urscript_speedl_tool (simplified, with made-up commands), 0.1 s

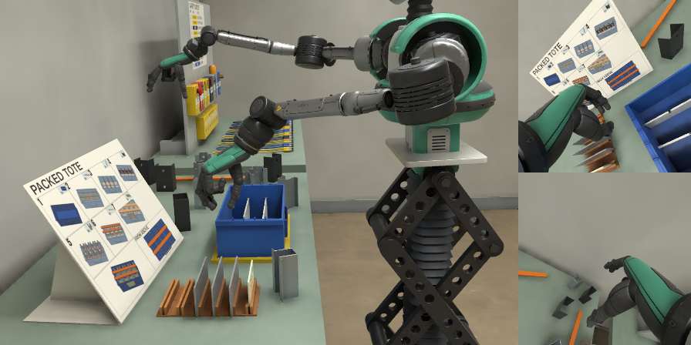R -303 176 1764, -20 98 3, -97 -21 14, 96, tips 15 -12 123, 23 106 124, 6 106 125, -10 40 66, -21 39 59. L -94 354 1117, -2 100 -2, 100 2 -7, 23, tips 15 -28 124, 24 -66 125, 6 -66 125, -10 -40 66, -22 -39 59. Base. Camera 507, -1 25 97, 100 4 0

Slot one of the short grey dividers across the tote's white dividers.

right: speedl(in_tool([0.000, 0.000, 0.000, 0.00, 0.00, 0.00]), a=5)
right: rq_move(0)
right: set_thumb([0.000, 0.000, 0.000])
right: set_index([0.000, 0.000, 0.000])
right: set_middle([0.000, 0.000, 0.000])
right: set_ring([0.000, 0.000, 0.000])
right: set_little([0.000, 0.000, 0.000])
left: speedl(in_tool([-0.221, -0.038, 0.007, -0.04, 0.02, -0.04]), a=5)
left: rq_move(193)
left: set_thumb([0.000, 0.000, 0.000])
left: set_index([0.000, 0.000, 0.000])
left: set_middle([0.000, 0.000, 0.000])
left: set_ring([0.000, 0.000, 0.000])
left: set_little([0.000, 0.000, 0.000])
set_base([0.000, 0.000, 0.00])
